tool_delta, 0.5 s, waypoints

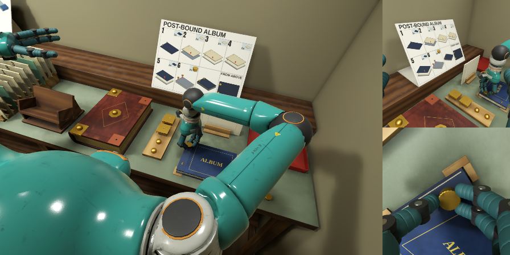R 38 635 512, 0 100 1, 74 -1 67, 15, tips 0 -15 144, 12 18 146, -12 17 146. L -395 292 597, 92 7 39, 39 -3 -92, 126, tips 0 75 145, 12 -74 147, -12 -74 147. Base. Camera 676, 5 72 69, 100 -7 0

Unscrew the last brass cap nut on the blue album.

R499501500500500373486t500513494i500488496m500490496 L500500499 B500500500
